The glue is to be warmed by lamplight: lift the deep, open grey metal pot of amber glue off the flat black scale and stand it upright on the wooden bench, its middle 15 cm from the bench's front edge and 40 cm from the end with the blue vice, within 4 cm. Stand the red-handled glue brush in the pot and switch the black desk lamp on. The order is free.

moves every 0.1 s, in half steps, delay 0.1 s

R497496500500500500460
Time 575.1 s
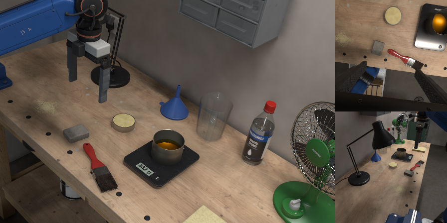C536 R463670501500600500574500433128

R497498500500498500460
R499504498500494500460
R499512496500486500500
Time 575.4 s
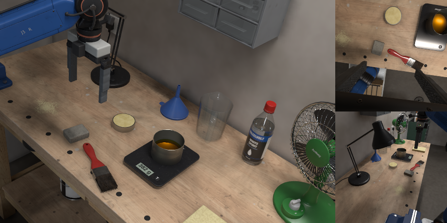C536 R463670501500600500575500434128

R500520493500478500466
R502526489500470500500
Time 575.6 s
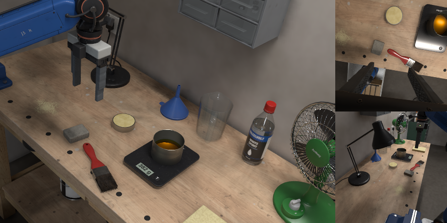C536 R464672500500600500577500437088

R505532489499464498500
R507536490499462498500
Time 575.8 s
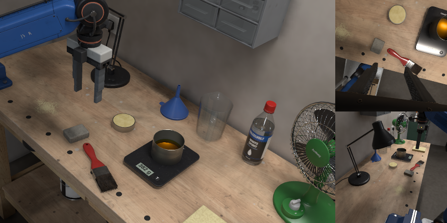C536 R464675499499600500584501445070

R507536490502462499500
R507536490502462499500
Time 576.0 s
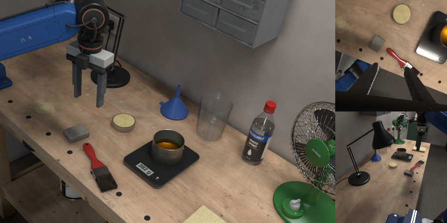C536 R465679498500600500590500457070

R507536490499464498500
R505536489499464498500
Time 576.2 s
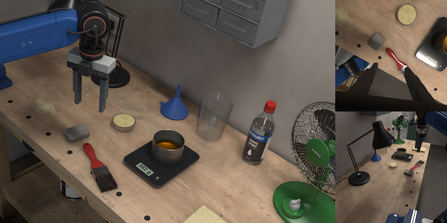C536 R466683497500600501595500470070

R505536489500462500500
R505534489500462500500
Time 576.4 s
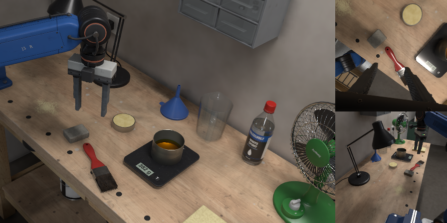C536 R467687496500600500598500482070

R506536491499462498500
R505536489500462497500
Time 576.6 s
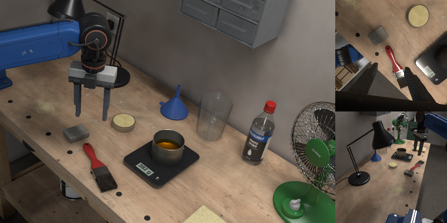C536 R468691495499600500600501496070

R504536488500462500500
R505540487500464500500
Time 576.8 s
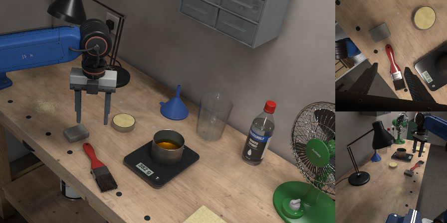C536 R469695494500600500600500510070

R506546488499464498500
R505554489500464497500
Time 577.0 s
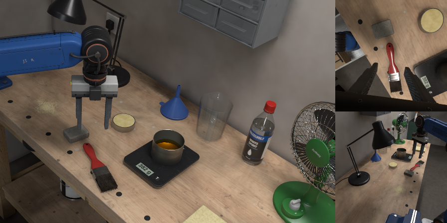C536 R470700493500600500597500523070

R506562491499468498500
R503556493500476500500
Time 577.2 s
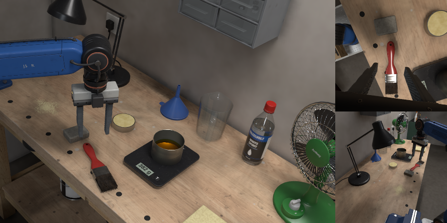C536 R470706492500600500593500536070

R502540496500484500500
R499520498
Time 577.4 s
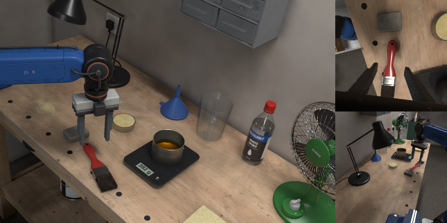C536 R471712491500600500590500544070

hold
R497498500
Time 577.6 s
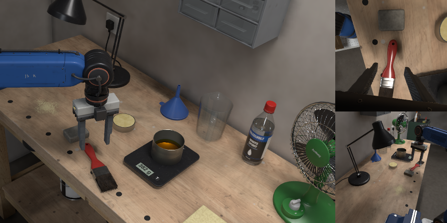C536 R471715491500600500588500547070

hold
hold
hold
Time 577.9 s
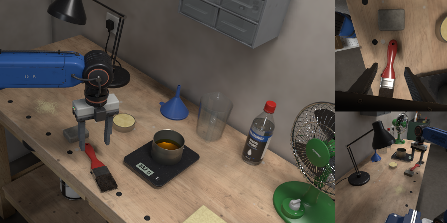C536 R471716491500600500588500547070

R497494500
R494492499
hold
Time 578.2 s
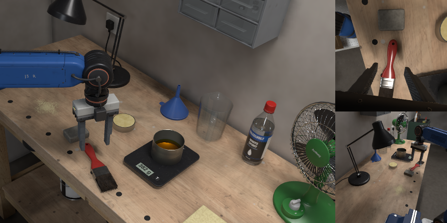C536 R471715491500600500588500547070

R496494501
hold
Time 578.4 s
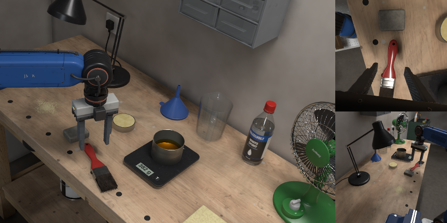C536 R471715491500600500588500547070

hold
R497506500
R497520500
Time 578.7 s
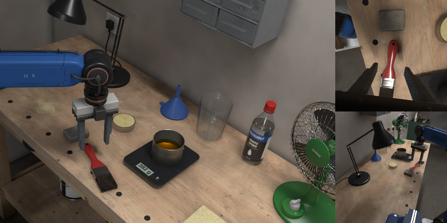C536 R471715491500600500588500547070

R496536498
R496546498
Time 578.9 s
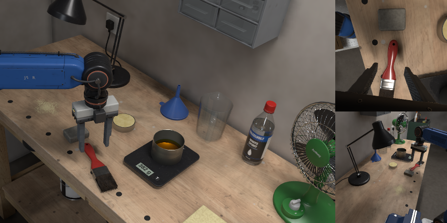C536 R471718491500600500588500547070

R496548498
R498542497
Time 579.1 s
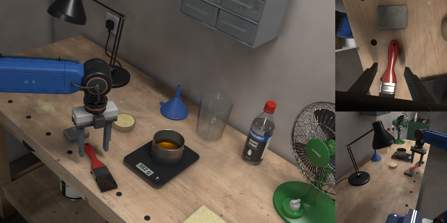C536 R471724490500600500588500547070

R499530498
R497518500
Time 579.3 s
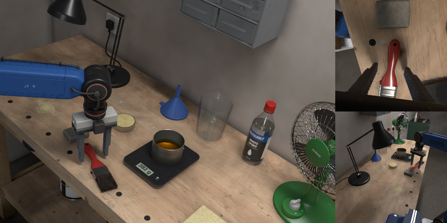C536 R471728490500600500588500547070

R497508500
R497500500
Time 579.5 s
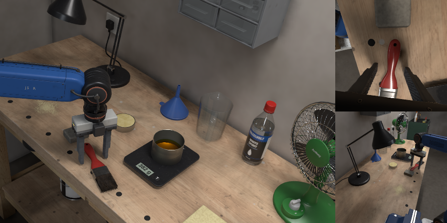C536 R471730490500600500588500547070

hold
R498494501500500500460
R497496500500500500460
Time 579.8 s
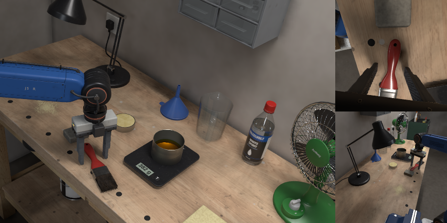C536 R471730490500600500588500547070

R497496500500500500460
hold
R498496501499500498460
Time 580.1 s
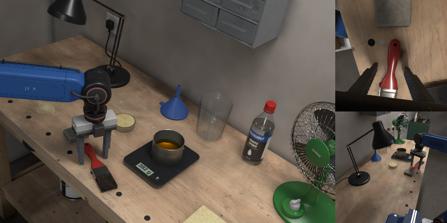C536 R471730490500600500588500547068

R497496500499500498463
R497496500
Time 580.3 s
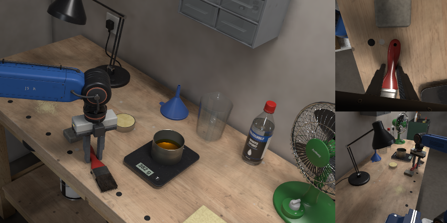C536 R471730490500600500588500547030

hold
hold
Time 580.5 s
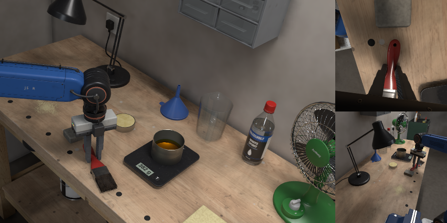C536 R471730490501600500588500547024

hold
R500484503503500500500
R505470507504502502500
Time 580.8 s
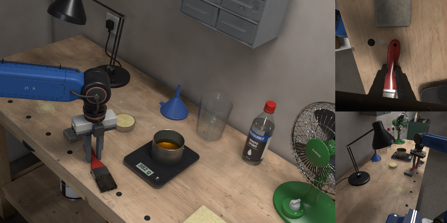C536 R471730490501600500588500547024

R518442515508508504500
R532420524512512504500
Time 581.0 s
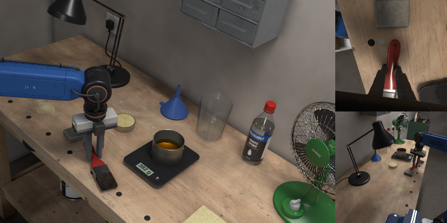C536 R471728491500600501589500546024

R546406534518518505500
R559408542523522505500
